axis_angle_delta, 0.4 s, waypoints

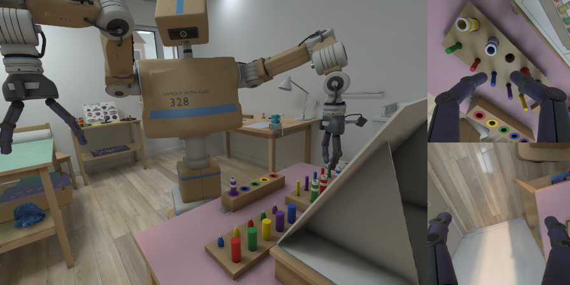R 398 -402 269, 0 0 -100, 0 100 0, 126, tips 0 -74 146, 0 74 147. L 434 346 119, -1 0 -100, 91 -42 0, 31, tips 0 24 146, 0 -24 147. Base. Camera 940 -156 364, -94 25 -25, 27 96 -6

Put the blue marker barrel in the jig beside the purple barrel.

right position: 0.0 -0.1 0.0; rotation: 0.01 -0.96 0.28 0.1
left position: 0.5 3.7 0.1; rotation: 0.61 -0.78 -0.15 0.7; thumb: 0.0 0.0 0.0; index: 0.0 -0.1 0.0
base: 0.0 0.0 0.0
